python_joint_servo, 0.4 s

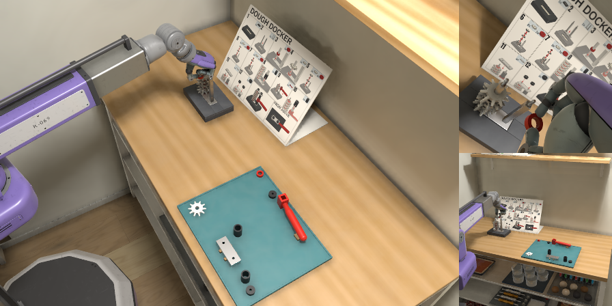R joints 6 94 144 -5 -62 10, 767 -78 164, -7 2 -100, 96 -26 -7, 2, tips 18 31 104, 19 63 104, 7 33 76, -8 29 69, -17 31 61. Torso joints 708. Base. Camera 29 -940 1172, 45 44 -78, 70 -71 0
arm.servo_j([0.111, 1.642, 0.144, -0.089, -1.074, 0.175])
arm.gripper.move(0.002)
arm.move_thumb(0.018, 0.031, 0.104)
arm.move_index(0.019, 0.063, 0.104)
arm.move_middle(0.007, 0.033, 0.076)
arm.move_ring(-0.008, 0.029, 0.069)
arm.move_little(-0.017, 0.031, 0.061)
torso.move(0.708)
base.move(0.000, 0.000, 0.000)

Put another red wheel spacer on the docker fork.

arm.servo_j([0.052, 1.640, 0.181, -0.121, -1.074, 0.244])
arm.gripper.move(0.000)
arm.move_thumb(0.018, 0.032, 0.103)
arm.move_index(0.019, 0.059, 0.103)
arm.move_ring(-0.009, 0.029, 0.067)
arm.move_little(-0.016, 0.031, 0.062)
